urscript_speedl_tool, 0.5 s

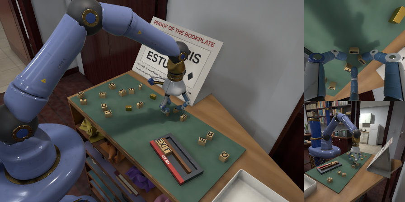R 102 595 707, 0 100 0, 67 0 74, 39, tips 0 -28 133, 24 14 133, -24 14 132. Base. Camera 642, 2 62 78, 100 -4 0

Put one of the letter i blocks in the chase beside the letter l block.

speedl(in_tool([-0.001, -0.001, 0.038, 0.00, 0.00, 0.09]), a=5)
rq_move(202)
set_thumb([0.000, 0.010, 0.000])
set_index([-0.010, -0.006, 0.000])
set_middle([0.007, -0.004, 0.000])
set_base([0.000, 0.000, 0.000])
